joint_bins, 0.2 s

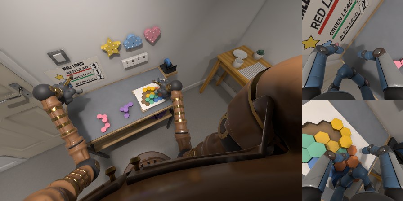R joints 38 -7 -23 112 10 -74 69, 630 -320 52, 56 5 -83, 8 -100 -1, 32, tips 0 -26 179, 52 0 179, 1 25 180, 26 0 113. L joints 2 12 8 112 6 -92 78, 727 303 193, 54 -4 -84, -8 -100 0, 50, tips 0 35 179, 52 0 179, 0 -35 179, 26 0 113. Torso joints 468. Base. Camera 97 -24 916, 46 -18 -87, -36 -93 0

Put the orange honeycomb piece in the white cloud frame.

128 128 128 127 128 129 128 22 128 128 128 128 128 128 128 128 128 128 128 128 128 128 128 128 128 128 128 66 128 128 128 128 128 128 128 128 128 128 128 128 128 128 128 128
